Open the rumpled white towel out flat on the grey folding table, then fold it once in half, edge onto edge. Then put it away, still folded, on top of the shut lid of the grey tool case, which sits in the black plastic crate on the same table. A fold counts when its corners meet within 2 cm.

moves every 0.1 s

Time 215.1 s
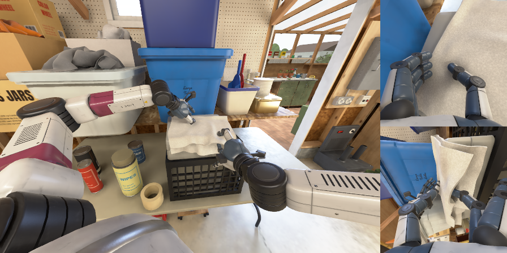C528 R527564351479518596504598483028t500477645i523602629m500522646r477603629e605530256 L501562398549567556540540418031t500517645i523469646m500469647r477469646e400534333 E538528

hold
R500498500
hold
hold
hold
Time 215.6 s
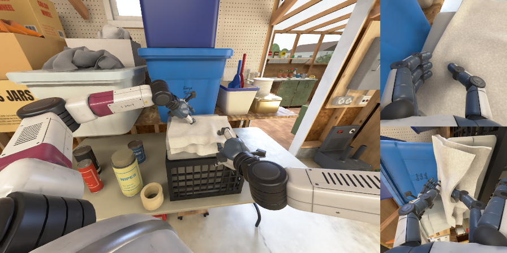C528 R527564351479518596504598483027t500477645i523603629m500522646r477603629e605529256 L501562398549567556540540418031t500517645i523469646m500469647r477469646e400534333 E538528

hold
hold
hold
hold
hold
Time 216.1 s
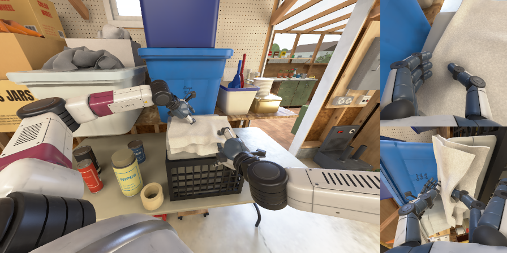C528 R527564351479518596504598483027t500477645i523603629m500522646r477603629e605529256 L501562398549567556540540418031t500517645i523469646m500469647r477469646e400534333 E538528

hold
hold
hold
Rt500504500m500496500
R500501500
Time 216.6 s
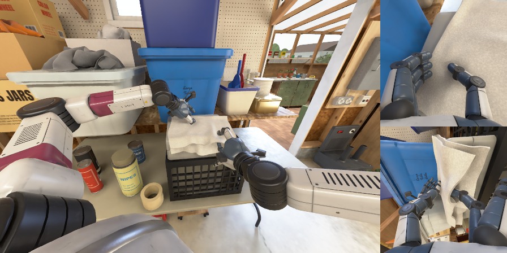C528 R527564351479518596504598483024t500478645i523603629m500520646r477603629e605529256 L501562398549567556540540418031t500517645i523469646m500469647r477469646e400534333 E538528

R500502500t500504500m500496500
R500503500t500504500m500496500
R500504500t500504500m500496500
R500504499t500504500m500496500
R500503499t500504500m500496500
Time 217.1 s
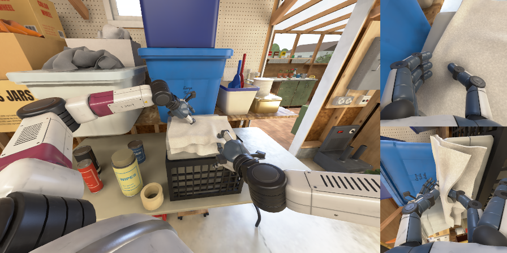C528 R527565350479517596504598483013t500484645i523603629m500514646r477603629e605530256 L501562398549567556540540418031t500517645i523469646m500469647r477469646e400534333 E538528

R500503499t500504500m500496500
R500503500t500504500m500496500
R500503500t500504500m500496500
R500503500t500504500m500495500
Rt500504500
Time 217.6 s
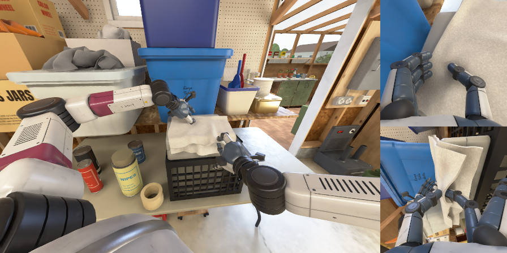C528 R527567350479518596504598483003t500488645i523603629m500509646r477603629e605532256 L501562398549567556540540418031t500517645i523469646m500469647r477469646e400534333 E538528

Rt500504500m500495500
Rt500505500m500495500
Rt500506500m500494500
Rt500507499m500493499
Rt500508497m500489495
Rt500518491i500497502m500473485r500497502
Rt500527484i500494505m500461473r500494505
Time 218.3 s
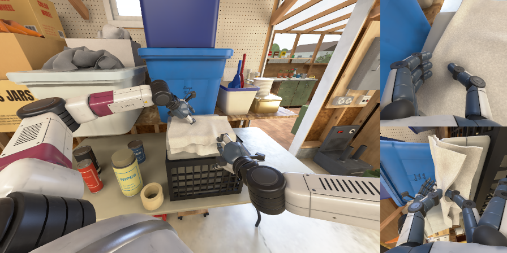C528 R527567350479518596504598483000t500492646i523601631m500506648r477601631e605532256 L501562398549567556540540418031t500517645i523469646m500469647r477469646e400534333 E538528

R500496502498500499500t500529482i500494505m500458470r500494505 L500500502
R500491505496500499500i500494505r500494505 L500501504
R499485508493500499500i500494505m500460471r500494505 L499501507
R498481511491500498500i500493505r500493505 L499501509
R498478513490500498500i500493505r500493505 L499501511e503502503
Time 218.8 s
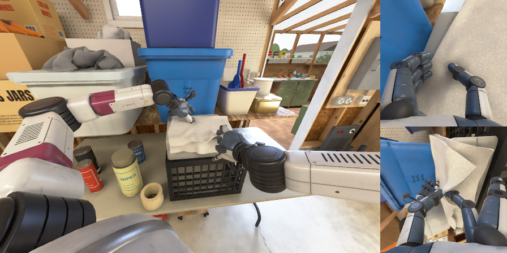C528 R527560354480528594506596472000t500492645i523591638m500505647r477591638e601521256 L501562401549567556540540418031t500518645i523469646m500469647r477469646e401534333 E538528

R498478515490499498500 L499501511
R498479517490499498500i500496503r500496503 L499501512
R498479518490499498500i500498501r500498501 L499500512
R497480519490499498500 L499501512
R497480519491499498500i500501499r500501499 L499501513
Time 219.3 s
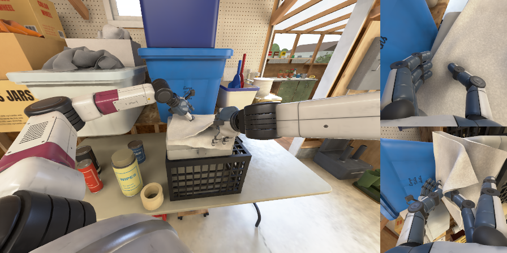C528 R526551362479544588510590458000t500492645i523585643m500505647r477585643e588500255 L500562406549567556540540418031t500518645i523469646m500469647r477469646e403534335 E538528

R497482520493499498500e456466498 L499501513
R497483521495500499500e458476501 L499501513
R496484522496500499500e470491506 L499500513
R496486522496499499500e486507511 L499500512
R498490518496499499500 L500501510
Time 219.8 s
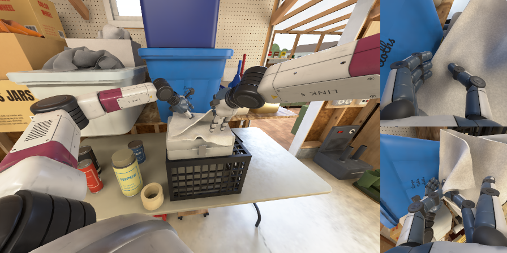C528 R524541375479553582513585449000t500492645i523584643m500505647r477584643e571492257 L500563413549567556540540417031t500518645i523469646m500469647r477469646e406533336 E538528

R499494512497500500500 L500500507
R499496506 L499494503
L497488499
L495484497
L494482495
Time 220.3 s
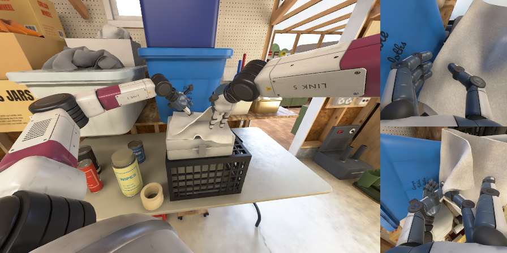C528 R523540377479554581513584447000t500492645i523584643m500505647r477584643e571495260 L498557414549567556540540418031t500518645i523469646m500469647r477469646e405532336 E538528

L491479492
L487477489
L482474486
L479471484
L479471484
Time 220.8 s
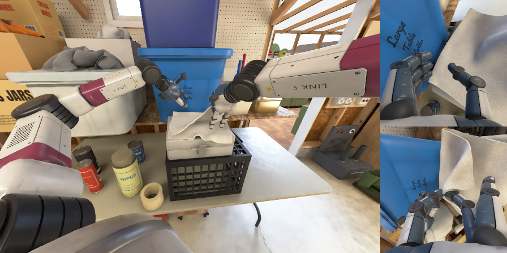C528 R523540377479554581513584447000t500492645i523584643m500505647r477584643e572495260 L489544407549566557540541418031t500518645i523469646m500469647r477469646e400532332 E538528

L481473485
L484477488
L487481490
L490486493
L493490495
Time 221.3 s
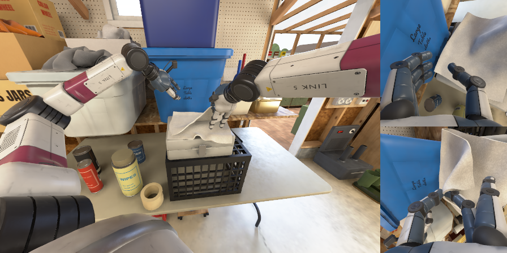C528 R523540377479554581513584447000t500492645i523584643m500505647r477584643e572495260 L482533401549566556540540418031t500518645i523469646m500469647r477469646e396533329 E538528

L497494497
hold
L500500500
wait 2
R500501498500499498500
R500501496501498497500
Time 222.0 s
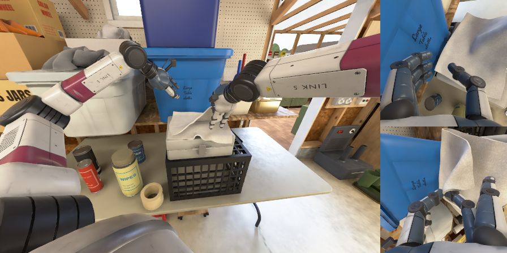C528 R523540377480554581513584447000t500492645i523584643m500505647r477584643e571495259 L481532400549567556540540418031t500518645i523469646m500469647r477469646e396533329 E538528

R501500494501497495500
R501500492502495493500
R501501490503494491500
R502501488504493490500
R502501486504492488500
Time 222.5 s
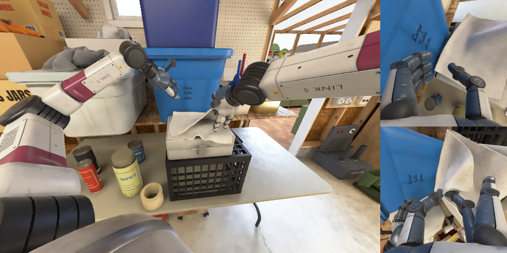C528 R524540372479553582530583454000t500492645i523584643m500505647r477584643e572491256 L481532400549567556540540418031t500518645i523469646m500469647r477469646e396533329 E538528

R502502485504492487500
R502502485504492488500e495484487
R502502486504492489500e496486488
R501501488504493490500e499490491
R501501491503495492500
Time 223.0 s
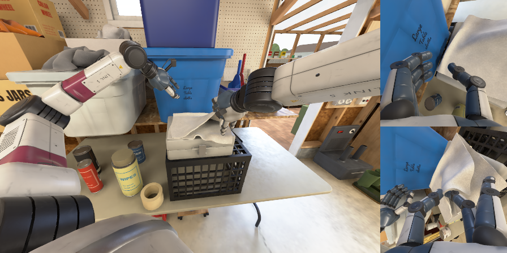C528 R525541365479551583553578466000t500492645i523584643m500505647r477584643e572484250 L482532400549567556540540418031t500518645i523469646m500469647r477469646e396533329 E538528

R500501494502497494500
R500501496501498496500
hold
R501500499
hold
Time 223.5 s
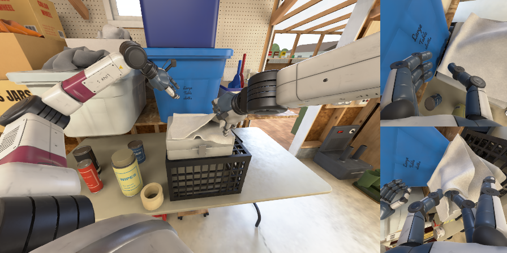C528 R525541363479550584559575470000t500492645i523584643m500505647r477584643e572483248 L482533400549567556540540418031t500518645i523469646m500469647r477469646e396533329 E538528

hold
hold
R500506498
R500512496501499499500
R501518494501499498500
R501522493500499498500
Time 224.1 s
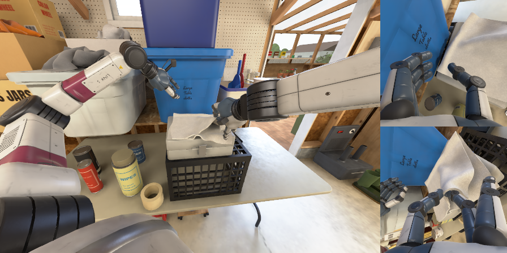C528 R525546361479550584560574471000t500492645i523584643m500505647r477584643e576486250 L481533400549567556540540418031t500518645i523469646m500469647r477469646e396533329 E538528

R500522493500500500500
R500521494501501503500
R499520494501502506500
R499519494501504508500
R499518494501505509500
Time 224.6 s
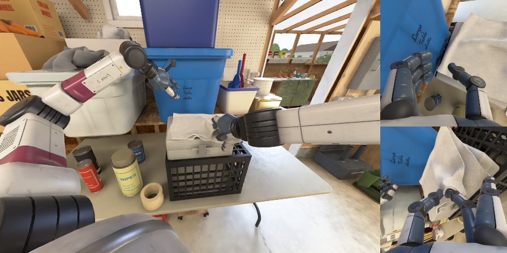C528 R525557358478548585554578470000t500492645i523584643m500505647r477585643e587498254 L481533400549567556540540418031t500518645i523469646m500469647r477469646e396533329 E538528

R499516495502505510500
R499513497502504511500
R499511498503504511500
R498509498503504510500
R499507499502504508500
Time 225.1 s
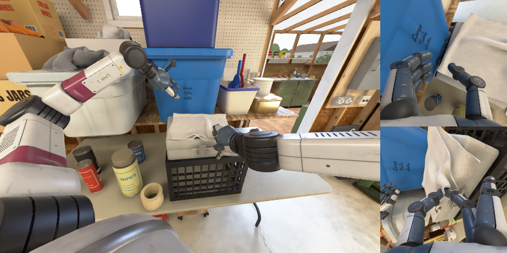C528 R525563356477541588538587469000t500492645i523584643m500505647r477585643e597514257 L481533400549567556540540418031t500518645i523469646m500469647r477469646e396533329 E538528

R499505499501503506500
R499504499501501504500
hold
hold
hold
R500499501t500527483m500461471
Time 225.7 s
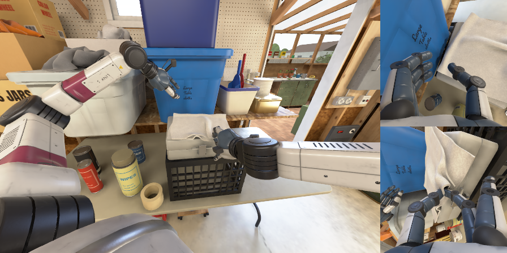C528 R524565356477538590530591470000t500493645i523585643m500505647r477585643e599519258 L482533400549567556540540418031t500518645i523469646m500469647r477469646e396533329 E538528

R500498501t500518489m500472481
R499496501t500499497i500511493m500496495r500511493
R498496501t500486499i500517487m500514499r500517487
R499496501t500484500i500515489m500517500r500515489
R499496501t500484501m500517500
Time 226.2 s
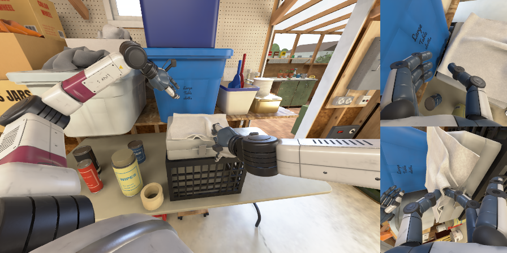C528 R524564356477538590530591469013t500484644i523595635m500514646r477595635e598518258 L482533400549567556540540418031t500518645i523469646m500469647r477469646e396533329 E538528

R499496501t500492501i500507494m500508501r500507494
R499496501t500498500m500502500
R499496501i500503497
R499496501500501501500t500501500r500502498
R501498501500502502500i500503497m500499500
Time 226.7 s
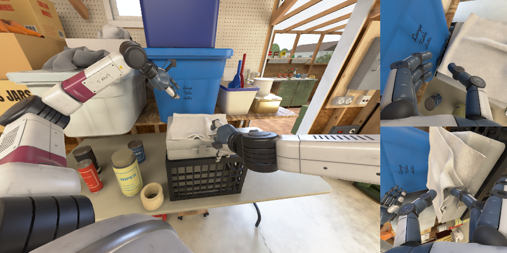C528 R523562357477538590529591470028t500476645i523600631m500522646r477601631e597517258 L482533400549567556540540418031t500518645i523469646m500469647r477469646e396533329 E538528

R503499501500502503500r500502498
R506499501501503505500r500503497
R509498501501505506500
R511498501501507508500
R511498501502507509500
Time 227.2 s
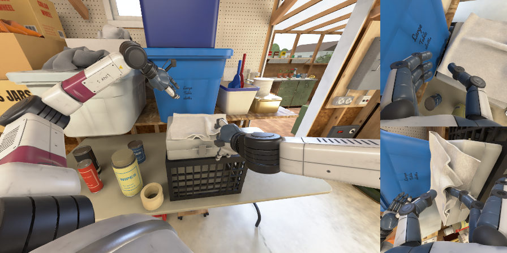C528 R527560357481535592518593468027t500477645i523600631m500521646r477600631e600521257 L481533400549567556540540418031t500518645i523469646m500469647r477469646e396533329 E538528

R510499501502506508500
R510500502501505507500
R510499502501504505500
R511499501
R512500500
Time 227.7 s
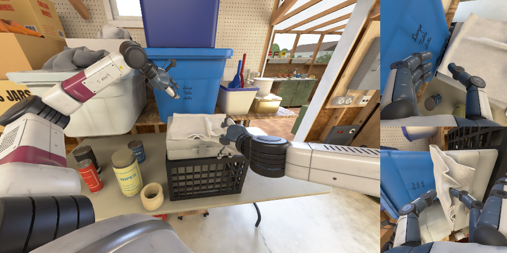C528 R532560358485531594505595469027t500477645i523600631m500521646r477600631e604526256 L482533400549567556540540418031t500518645i523469646m500469647r477469646e396533329 E538528

R513500501
R513500501
R511500501
hold
R502500500
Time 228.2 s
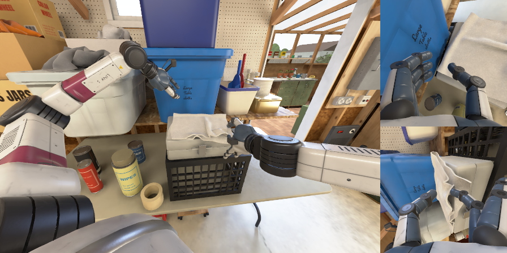C528 R538560359485531594505595470027t500477645i523600631m500521646r477600631e607526253 L482533400549567556540540418031t500518645i523469646m500469647r477469646e396533329 E538528

hold
hold
R499500502t500505500i500502498m500495500r500502498
R498501504
R497502504t500505500
R498502504t500506498i500502498m500492497r500502498
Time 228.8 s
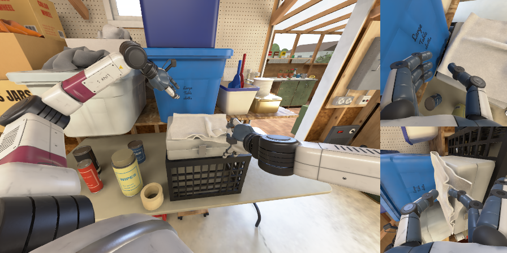C528 R538560360485531594505595469018t500481645i523599632m500517646r477600632e606526254 L482533400549567556540540418031t500518645i523469646m500469647r477469646e396533329 E538528

R499501503t500501500i500503497m500499500r500503497
R499500503t500505499i500502498m500493498r500502498
Rt500498501i500504497m500503502r500503497
Rt500499501r500504496
Rr500504496
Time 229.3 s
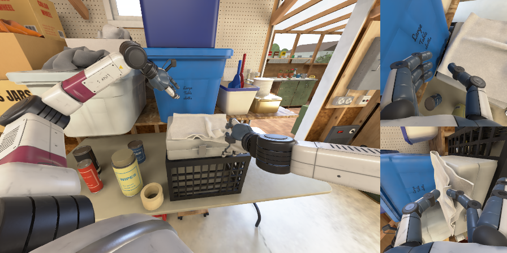C528 R537560361485531594505595469013t500483645i523601631m500514646r477599633e605527255 L482533400549567556540540418031t500518645i523469646m500469647r477469646e396533329 E538528

hold
hold
R500500500497500500500
R500500500494500499500
R500499499491500498500
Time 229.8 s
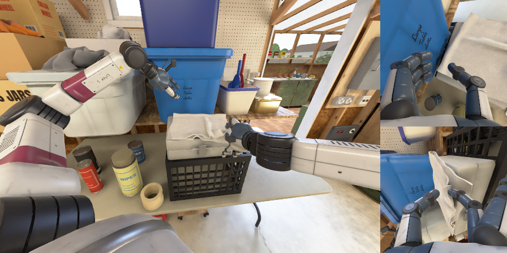C528 R537560361485535593506594466016t500483645i523602629m500516647r477598633e604524255 L481533400549567556540540418031t500518645i523469646m500469647r477469646e396533329 E538528

R501500499489500498500r500504496
R502500499488500498500
R501500499488500498500
R501499500490500498500
R500500500492500499500r500504496
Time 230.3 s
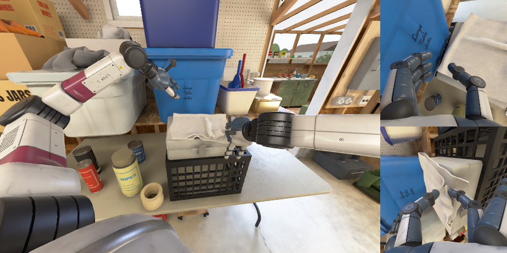C528 R538561360486553584509585448016t500482645i523602629m500516647r477598633e598510254 L482533400549567556540540418031t500518645i523469646m500469647r477469646e396533329 E538528

R500500500
hold
Rr500506494
hold
Rt500505500m500495500r500505496
R500501500t500506500m500494500
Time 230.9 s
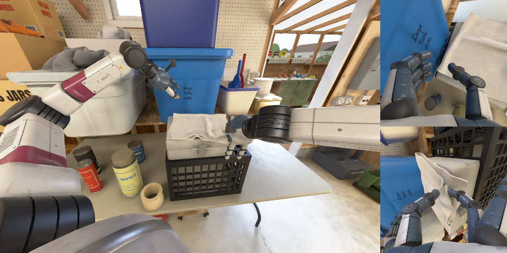C528 R538561360486556582509583445016t500483645i523602629m500516647r477599632e596508254 L482533400549567556540540418031t500518645i523469646m500469647r477469646e396533329 E538528

R500502500m500494500
R500502500t500506500m500494500
R500502500t500506500m500494500
Rt500506500m500494500
Rt500506499m500493499
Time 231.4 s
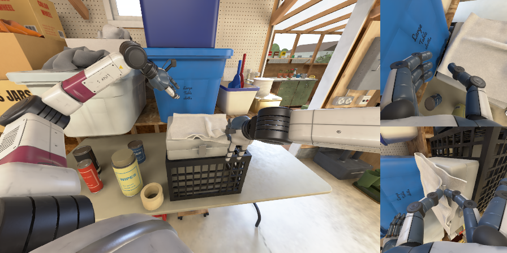C528 R538562360486556582509583445000t500491646i523602629m500508648r477603629e596509255 L482533400549567556540540418031t500518645i523469646m500469647r477469646e396533329 E538528

Rt500507499m500492499
Rt500503499m500495498
Rt500512494i500497502m500481490r500498501
Rt500522488i500494505m500467479r500495504
Rt500528482i500494505m500459469r500494505
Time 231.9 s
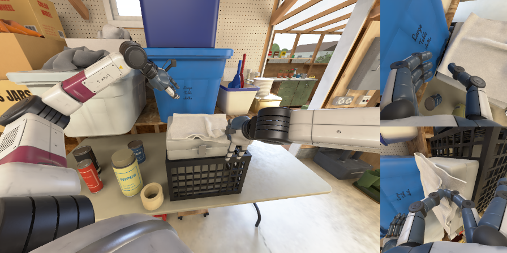C528 R538562360486556582509583445000t500494645i523600631m500505648r477600631e596509255 L482533400549567556540540418031t500518645i523469646m500469647r477469646e396533329 E538528

Rt500527483i500494505r500494505
Ri500494505r500494505
Ri500493505r500493505
R501498497i500493504r500493504
R503496494i500494504r500493504
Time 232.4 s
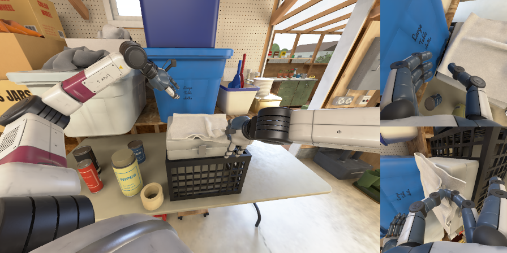C528 R538562360486556582509583445000t500495644i523590639m500506648r477591638e597508254 L482533400549567556540540418031t500518645i523469646m500469647r477469646e396533329 E538528

R504494492i500494504r500493504
R503494491i500493504r500493504
R502496494i500496502r500493504
Rr500493503
Ri500498501r500495502
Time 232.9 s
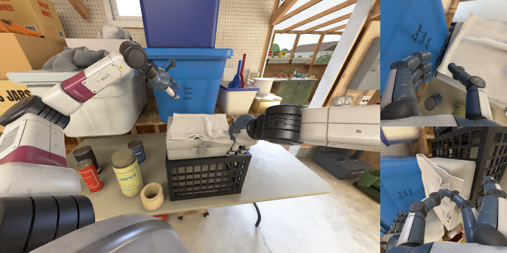C528 R539559357486556582509583445000t500495644i523583643m500506648r477582643e599507252 L482533400549567556540540418031t500518645i523469646m500469647r477469646e396533329 E538528

R500500500t500505498i500499500m500489495r500501499
Ri500504497r500508496
Ri500504498r500507497
Rt500504497i500497502m500491495r500498501
Rt500502498i500497502m500494496r500497502
